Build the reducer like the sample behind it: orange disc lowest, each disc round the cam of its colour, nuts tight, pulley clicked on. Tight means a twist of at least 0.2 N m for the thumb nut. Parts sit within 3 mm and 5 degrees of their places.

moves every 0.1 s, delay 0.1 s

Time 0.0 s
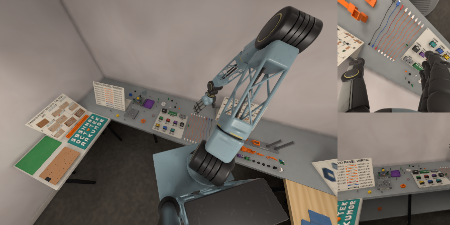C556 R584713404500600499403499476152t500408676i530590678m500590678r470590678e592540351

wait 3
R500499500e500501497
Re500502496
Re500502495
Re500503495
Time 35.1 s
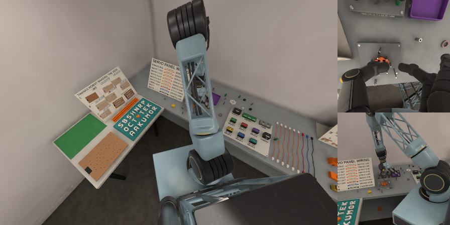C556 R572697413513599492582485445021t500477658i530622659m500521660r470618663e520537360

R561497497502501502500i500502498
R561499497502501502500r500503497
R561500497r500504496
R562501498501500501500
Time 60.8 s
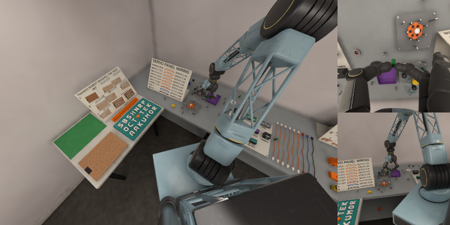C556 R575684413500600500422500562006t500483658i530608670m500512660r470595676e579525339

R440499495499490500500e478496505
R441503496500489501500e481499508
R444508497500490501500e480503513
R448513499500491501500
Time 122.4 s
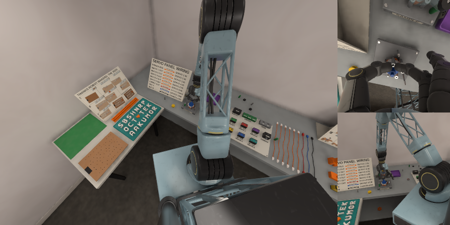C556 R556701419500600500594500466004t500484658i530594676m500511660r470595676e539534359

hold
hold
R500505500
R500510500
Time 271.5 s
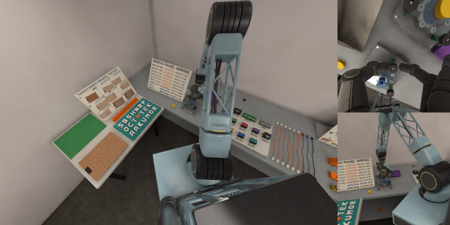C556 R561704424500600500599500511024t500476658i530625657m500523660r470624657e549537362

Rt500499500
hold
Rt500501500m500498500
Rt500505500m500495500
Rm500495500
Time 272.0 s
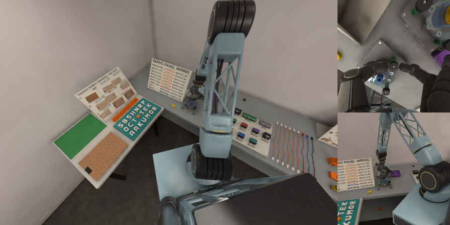C556 R561704424500600500599500514024t500475657i530625657m500522660r470624657e549537362

Rt500499500m500499500
Rt500505497i500496503m500489494r500497503
Rt500512493i500493506m500478487r500493506
R500500500500502500500t500518490i500493506m500471481r500493506
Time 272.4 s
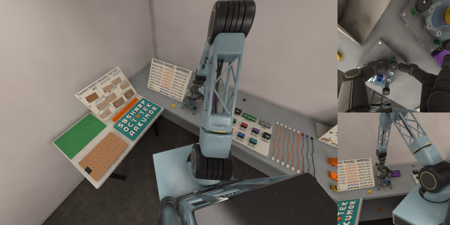C556 R561704423500600500599500514018t500477657i530621660m500519659r470622659e549537362

R502499499500515500500i500492506m500473483r500492506
R503499499500529500500t500518491i500492506m500472483r500492506
R503499498500536500500i500492506r500492506
R502500498500539500500t500518490i500492505r500492505
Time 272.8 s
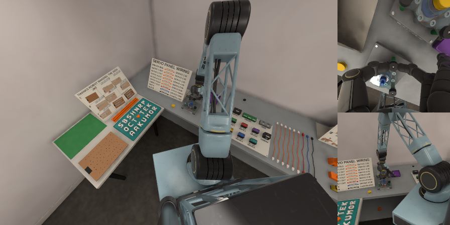C556 R561704423500600500598500478017t500478657i530612667m500518659r470612667e544537362

R502500497500540500500i500492505r500492505e485501501
R501500497500540500500i500492505r500492505
R501500496500539500500i500492505r500492505
R501500496500535500500
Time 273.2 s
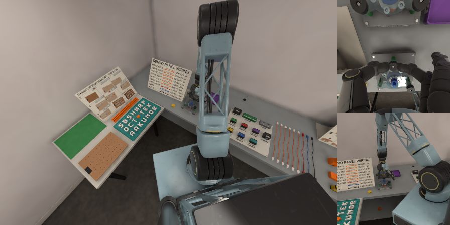C556 R561704423500600500569500427017t500477657i530602673m500518659r470602673e537538363

R501500496500522500500
hold
R502500497
hold
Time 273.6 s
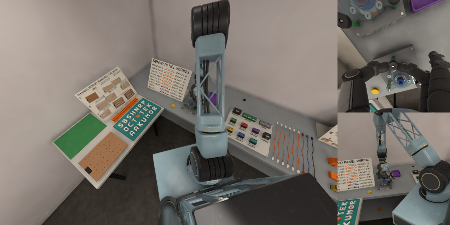C556 R561704423500600500554500416017t500477657i530599675m500518659r470599675e534538363

Rt500515493m500479488
Rt500505498m500492497
Rt500499500m500499500
Rm500501500
Rt500501499
Rt500501499m500501499
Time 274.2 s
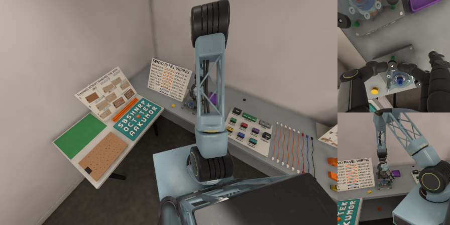C556 R561704423500600500554500416022t500474658i530599675m500519660r470599675e534538363

Rt500499499m500503499
Rm500503500
hold
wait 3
R501500500500497500500
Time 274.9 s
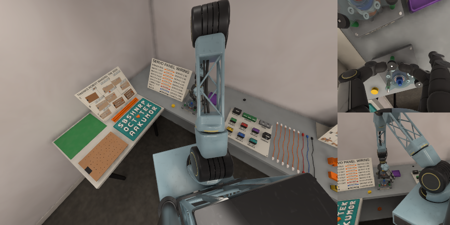C556 R561704422500600500553500415026t500472657i530599675m500522660r470599675e534538363

R500500500500479500500t500502500
R500500501500460500500
R500500502500451500500
R499500502500450500500
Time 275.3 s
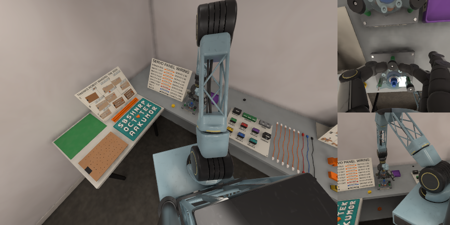C556 R561704423500600500588500452025t500473657i530599675m500522660r470599675e540537362

R499500501500450500500
R500499501500454500500i500510494m500502500r500510494
R500499501500472500500t500501500i500513492r500512492
R500500501500491500500m500501500
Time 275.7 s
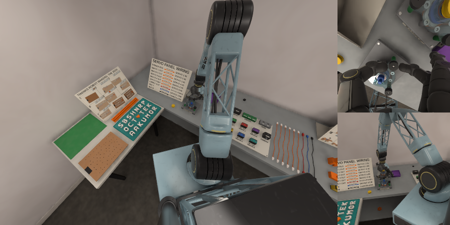C556 R561704423500600500599500514026t500474657i530606671m500523660r470606671e548537361

Ri500511492r500511492
Ri500511492r500511492
Rt500502500i500512490m500499500r500513490
Rt500505501i500508493m500496501
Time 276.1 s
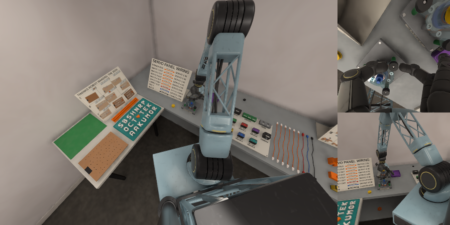C556 R561704424500600500599500514025t500475657i530620661m500523660r470620661e549537362

hold
Rt500499500m500495500
Rt500502498i500500501m500494497r500499501
Rt500510494i500495505m500483490r500494505
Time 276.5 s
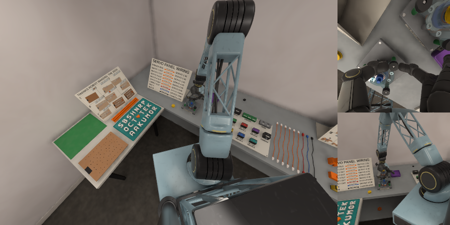C556 R561704424500600500599500514021t500476658i530625657m500520661r470624657e549537362

Rt500517490i500493506m500474483r500493506
Rt500518490i500491508m500473482r500492506
R500499499500502500500t500518491i500492506m500472483r500492506
R502499499500515500500i500492506r500492506e498500499
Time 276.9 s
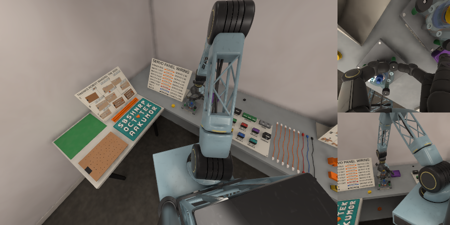C556 R561704423500600500599500513017t500478657i530615665m500519659r470615664e549537362

R504499499500529500500i500492505r500492505
R504499498500536500500i500492505r500492505
R503500499500539500500t500518490i500493504r500492505
R503500499500541500500i500493504r500492505
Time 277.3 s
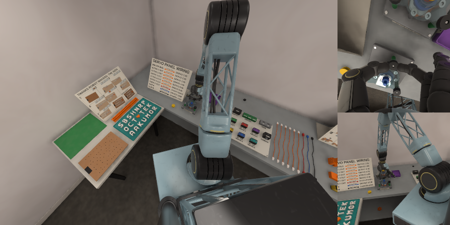C556 R561704423500600500593500465017t500478657i530606671m500518659r470605671e543537362

R503500498500541500500i500494503r500492504
R503500500500540500500i500494503
R504499501500536500500i500495502m500475484r500496502
R506499501500522500500i500496502m500475483r500496501
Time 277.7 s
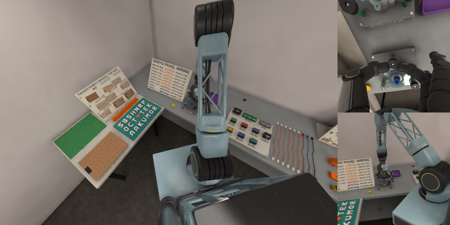C556 R560704422500600500559500420012t500479656i530598675m500514658r470597675e534538363

R508499502500508500500i500496502m500477484r500497501
hold
R509499502500502500500
hold
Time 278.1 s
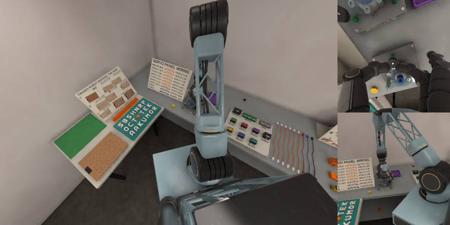C556 R560704422500600500555500416012t500479656i530595676m500514658r470595676e533538363

Rt500513494m500482489
Rt500504498m500493497
Rt500499500m500499500
R509499502m500501500
Rt500501499
Rt500502499m500500499
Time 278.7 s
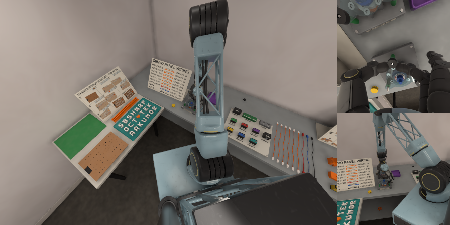C556 R560703422500600500554500416018t500475657i530595677m500516660r470595676e533538363

Rt500500499m500501499
Rt500499499i500510495m500506499r500510495
R502500499i500517491m500507500r500517491
Rt500499500i500522486r500517490
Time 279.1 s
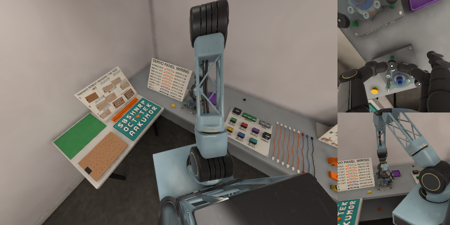C556 R561703422500600500553500415025t500472657i530600674m500520659r470600674e533538363

Ri500518487m500502501r500516490
R501500500t500501501i500512491r500513491
R501500500500497500500i500507494r500510492
R501500501500485500500i500504497
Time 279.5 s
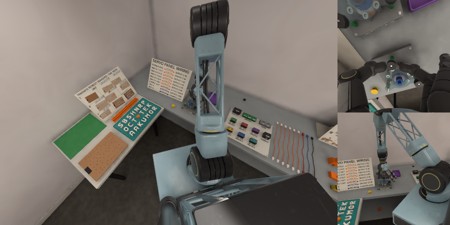C556 R561703422500600500554500416029t500471658i530622660m500524660r470621661e533538363

R500500501500472500500t500502500r500503497
R500500501500466500500r500504496e521496499
R499500502500465500500
R499500502500465500500
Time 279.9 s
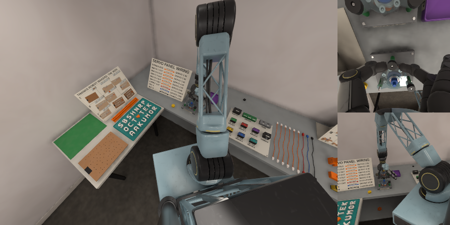C556 R561704423500600500584500445028t500472658i530624657m500523660r470621660e541537362

R499500502500468500500r500503497
R500500501500481500500t500501500
R500500500t500502500
hold
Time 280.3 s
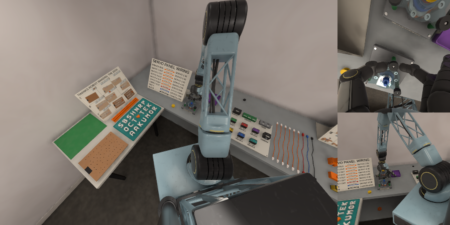C556 R561704423500600499598499480027t500473658i530624657m500523660r470621661e544537362

Rt500501500r500503497
Rt500501500m500499501r500504496
Rt500505500m500496501
Rm500495500
Rm500494500
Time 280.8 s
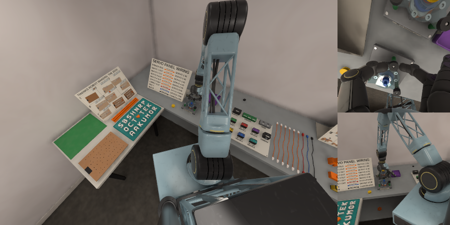C556 R561704423500600499598500479022t500476658i530624657m500522661r470620661e544537362

Rt500502498m500494497r500504496
Rt500509494i500496503m500483490r500501499
Rt500516490i500493506m500473482r500498502
Rt500518489i500492506m500472481r500495504
R500499500501502500500t500518490i500492506m500471482r500494505
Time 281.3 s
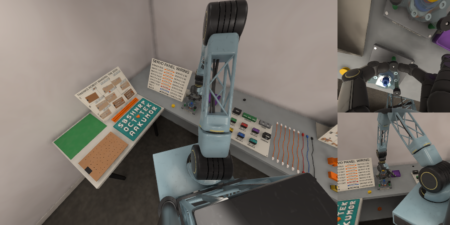C556 R561704423500600499598500479018t500478657i530620661m500519659r470617664e544537362

R500499500500513500500i500492506r500493505
R499498500500526500500i500492505
R499499500500535500500i500492505m500472483r500497502
R499499500500538501500i500492505
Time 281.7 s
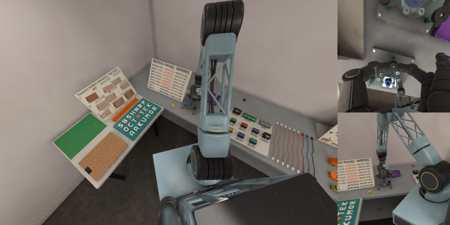C556 R561704423500600500589500454017t500478657i530609669m500519659r470607671e539538363

R499499500500537500500i500492505r500501499
R500499500500532500500i500492505m500471482
R501499502500520500500
R503500502
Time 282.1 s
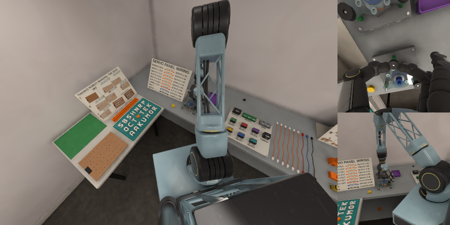C556 R560704423499600500555500417016t500479657i530600674m500518659r470603673e533539363

hold
hold
Rt500509496m500485493r500503498
Rt500499500m500499500r500501500
Rm500499500
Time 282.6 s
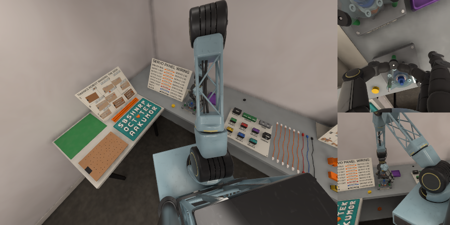C556 R560704423500600500554500416017t500478657i530598676m500519660r470602674e533539363

R502500501m500499500
Rt500500499m500499499r500500501
Rt500499500i500502499m500501500r500500501
Rt500497500i500504498m500503500r500502499
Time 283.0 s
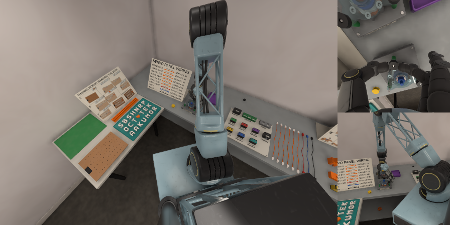C556 R560704423500600500553500415021t500476657i530598676m500520660r470604673e533539363

Rt500497500m500504500
Ri500502499m500503499
R500500500t500499500i500506496m500501500r500506496
Ri500513492r500512491
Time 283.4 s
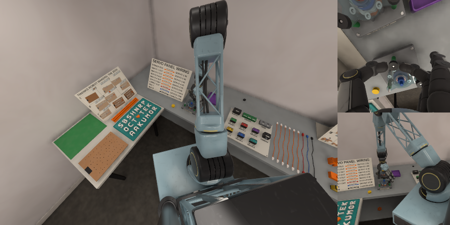C556 R561704423500600499553500415027t500473657i530602674m500524660r470605672e533539363

Rt500500501i500517488r500510493
R501496500r500514489
R502489500500499500500i500509492
R509484500500493500500i500510491r500509493e509490490
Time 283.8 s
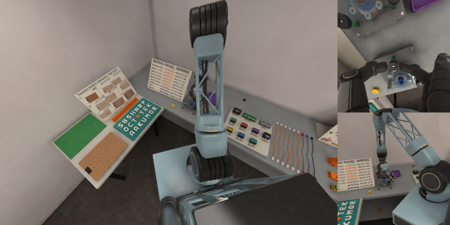C556 R561703423500600499553500415027t500473658i530615665m500524660r470616664e533538362

R521485501500485499500r500508493e520491492
R534488503500477500500i500509492r500505496e530494495
R543491504500470500500i500505496r500503497e538496497
R547494504500466500500i500505496
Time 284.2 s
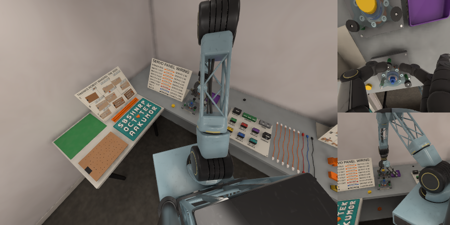C556 R572696424500600500574500433027t500473658i530622660m500524660r470624658e545535360

R549496504500465500500i500502498r500502498
R549498504500465500500
R549498504500465500500
R549499504500465500500i500503497
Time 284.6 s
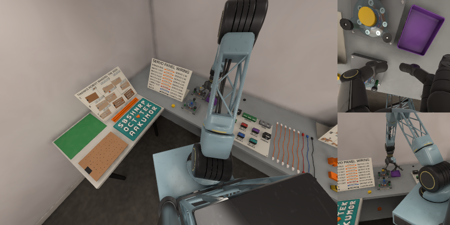C556 R590695426500600499597500474027t500473658i530623659m500524660r470622659e559536359

R549500504500465500500
R549501503500466500500
R549501503501466500500
R549501504501465499500
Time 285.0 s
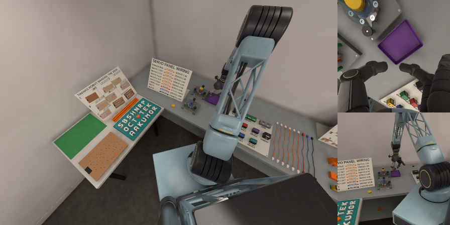C556 R614695428500600499594500534027t500473658i530622659m500524660r470623659e582541357

R549502504500465499500e543515491
R549503504500465500500e544518491
R550504503500466500500e541519491
R548504504500466500500
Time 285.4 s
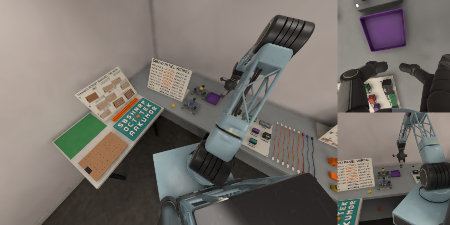C556 R636696429500600499563501578027t500473658i530622659m500524660r470623659e601548353

R548505504501465499500
R549506504501465499500
R549506504500465500500
R549507504500465500500
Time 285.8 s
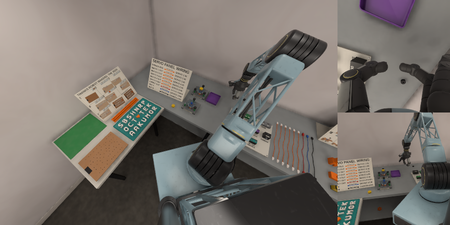C556 R657699432500600500514500599027t500473658i530622659m500524660r470623659e617560350

R549509504500466499500
R548510504501466499500
R547512504501466499500
R541515502500471499500
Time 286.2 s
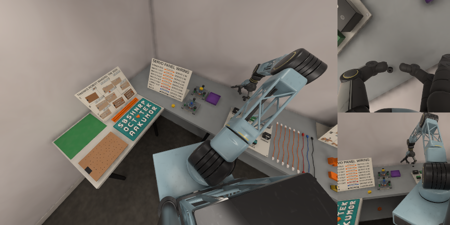C556 R679703433500600500462500592027t500473658i530622659m500524660r470623659e631575347

R529517502500480499500
R515513502501488499500
R506506501
hold
